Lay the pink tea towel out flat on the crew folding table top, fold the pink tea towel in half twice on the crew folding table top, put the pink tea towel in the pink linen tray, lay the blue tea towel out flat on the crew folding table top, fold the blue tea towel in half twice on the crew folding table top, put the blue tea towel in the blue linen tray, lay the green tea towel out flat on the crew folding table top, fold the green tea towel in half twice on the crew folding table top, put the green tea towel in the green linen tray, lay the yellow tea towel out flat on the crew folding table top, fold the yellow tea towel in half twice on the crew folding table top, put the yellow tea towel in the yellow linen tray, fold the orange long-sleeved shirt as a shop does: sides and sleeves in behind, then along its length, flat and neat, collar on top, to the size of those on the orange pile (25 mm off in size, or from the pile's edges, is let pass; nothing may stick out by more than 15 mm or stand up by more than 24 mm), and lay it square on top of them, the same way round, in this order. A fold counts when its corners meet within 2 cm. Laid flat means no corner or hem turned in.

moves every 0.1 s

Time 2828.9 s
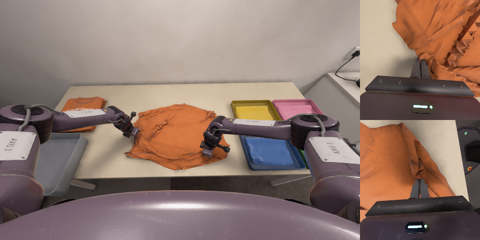C555 R538691324500600500466500406003e590578297 L423690355499599517592507462003e397569296 E500555

hold
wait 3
L500502499
L500503499
L499504499
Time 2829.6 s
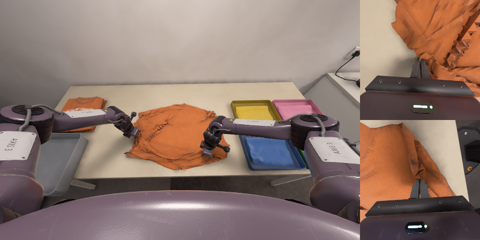C555 R538691324500600500466500406003e590578297 L424691355499599517592507462003e397569296 E500555

L499505499
L499504499
L499503500
hold
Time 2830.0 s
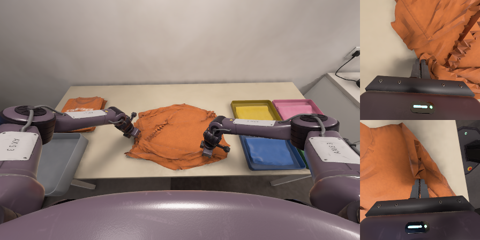C555 R538691324500600500466500406003e590578297 L424692355499599517592507462003e398570296 E500555

L499501499
hold
hold
L499501499500500499521
hold
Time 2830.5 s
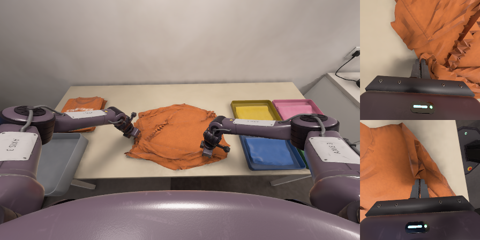C555 R538691324500600500466500406003e590578297 L423692355500599517592506462003e397570296 E500555

hold
hold
hold
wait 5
L499497499
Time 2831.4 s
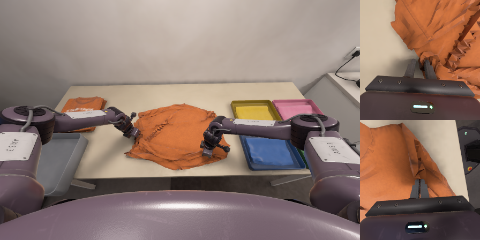C555 R538691324500600500466500406003e590578297 L423692355500599517592506462024e397570296 E500555

L499491498
L500481496
L501474493500502500504e492479500
L504474490499506501500
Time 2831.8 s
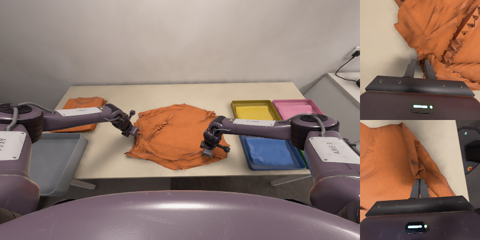C555 R538691324500600500466500406003e590579297 L424684353500599517592507461024e393565294 E500555

L509479487498509501503
L512486483497513502500
L514489481496516502500
L516490480496517502500
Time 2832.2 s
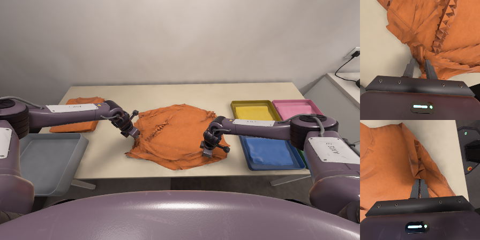C555 R538691324500600500466500406003e590579297 L429676347500599513582507444028e391559294 E500555

L517490480496517502500
L516491481496517502503
L515494482497517501500
L514497483498517501500
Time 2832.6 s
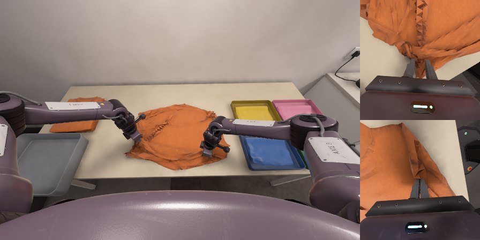C555 R538691324500600500466500406003e590579297 L437672339500600508565506424027e391556295 E500555

L513500485498517501503e509502507
L513502487498517501500
L512503486498517500500
L512503487499517500500
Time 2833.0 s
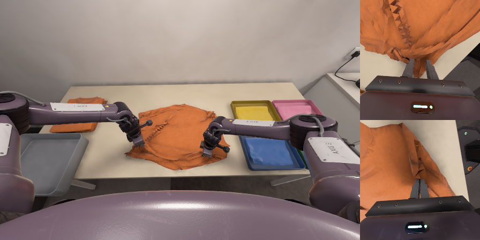C555 R538692324500600500466500406003e590579297 L442673333500600505546504411030e393557296 E500555

L512503487499517500500
L513502487498518501500
L512502488498518501500
L511502488499517500500
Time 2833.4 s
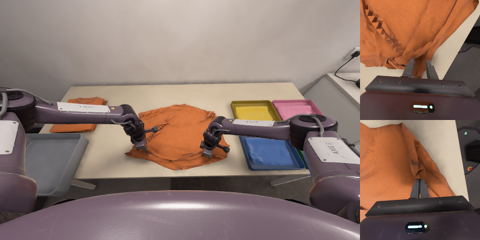C555 R538692324500600500466500406003e590579297 L449673328500600502517502401030e396557299 E500555

L511502487499517500504e509505506
L510501488499516500500
L509502489499515500500
L506502493499511501500
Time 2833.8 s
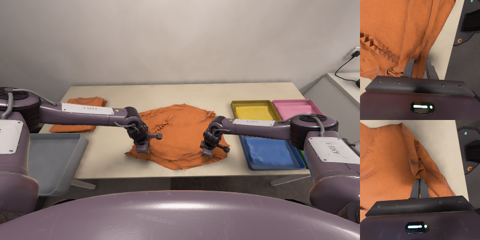C555 R538691324500600500466500406003e590579297 L454673323500600501492501400030e398558300 E500555

L504502495499507500504
L501501498500503500497
hold
hold
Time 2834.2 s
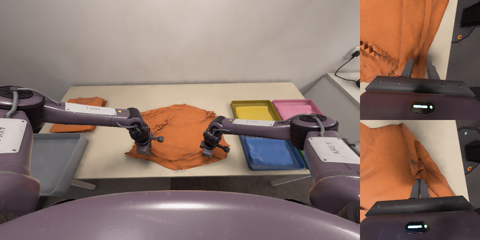C555 R538691324500600500466500406003e590579297 L455673322500600500486500401034e399558301 E500555

hold
L499501499
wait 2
L500503499500502500500
L501507500500505500503
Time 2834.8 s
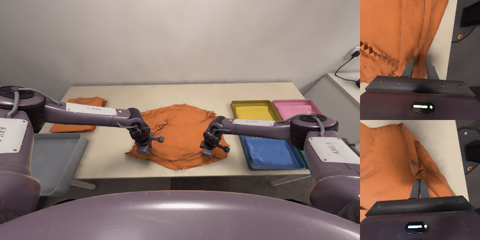C555 R538691324500600500466500406003e590579297 L455674322500600500484500401031e399558301 E500555

L503512501500509499500e512509506
L504516501500513499496e512514505
L504519500500515500500e516513507
L504519501500516500491
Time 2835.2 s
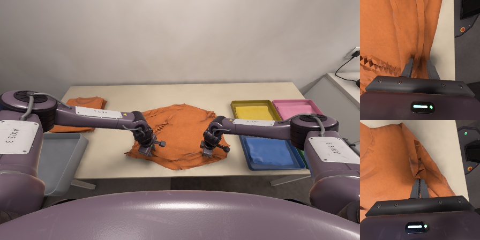C555 R538691324500600500466500406003e590579297 L457681322500600500465500406034e402562302 E500555

L504518501500515500500
L504517500501512500500e515512505
L502515500501507500500e511514502
L500513500500504500500e509512501
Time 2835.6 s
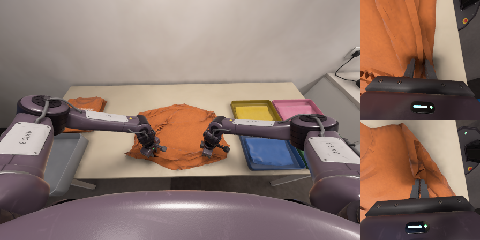C555 R538691324500600500466500406003e590579297 L459688323500600500451500413025e406567303 E500555

L499512500
L498511499
L499508499
L499505499
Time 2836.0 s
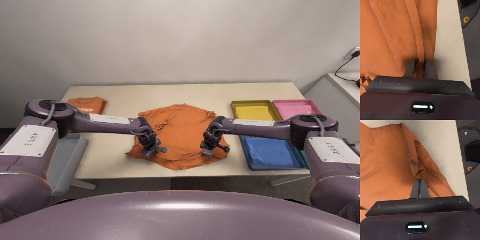C555 R538691324500600500466500406003e590579297 L459692323500600500450500413025e407571302 E500555

hold
hold
hold
L499501499500500499496
hold
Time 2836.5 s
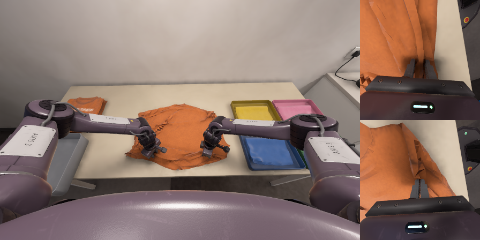C555 R538691324500600500466500406003e590579297 L459692323500600500450500413025e407571302 E500555

hold
hold
hold
hold
L499501500500500500497
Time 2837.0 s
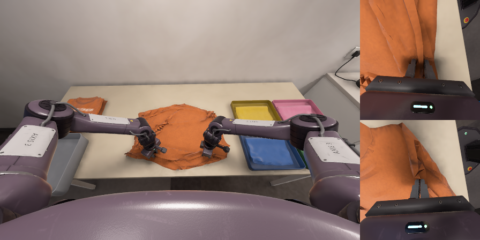C555 R538691324500600500466500406003e590579297 L459692323500600500450500413021e407571302 E500555

hold
hold
hold
L500501499501500500496
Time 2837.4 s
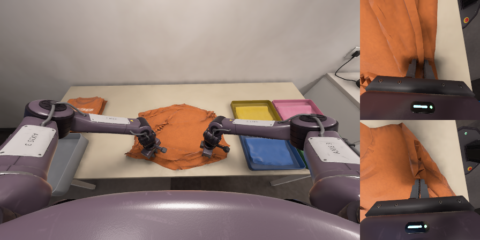C555 R538691324500600500466500406003e590579297 L459692323500600500450500413014e407571302 E500555

L500501500
L499501499500500500500
L499501499
hold
L499501500500500500496
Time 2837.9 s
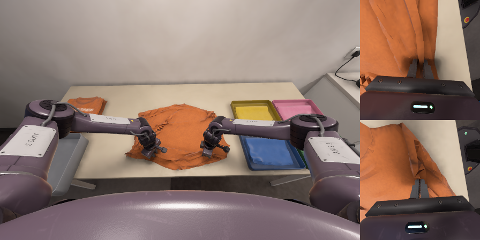C555 R538691324500600500466500406003e590579297 L459692323500600500450500413015e407571302 E500555

hold
hold
hold
L500501499500500500497
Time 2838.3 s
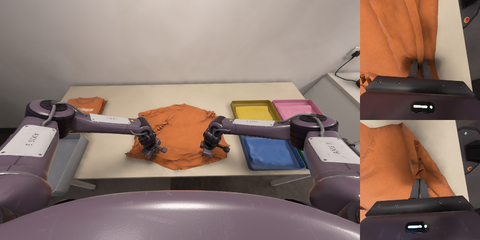C555 R538691324500600500466500406003e590579297 L459692323500600500450500413006e407571302 E500555

L500501500
L499501500500500500503
hold
L499500500500500500497
hold
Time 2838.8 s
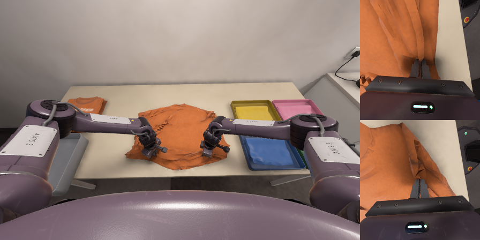C555 R538691324500600500466500406003e590579297 L459692324500600500450500413005e408571303 E500555

hold
L499501500500500500508
hold
L499501499
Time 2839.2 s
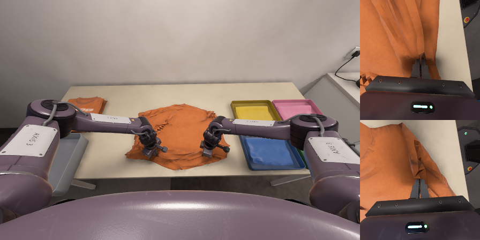C555 R538691324500600500466500406003e590579297 L460692324500600500450500413002e408571303 E500555

L499501499501500499495
hold
L499501500500500500500
hold
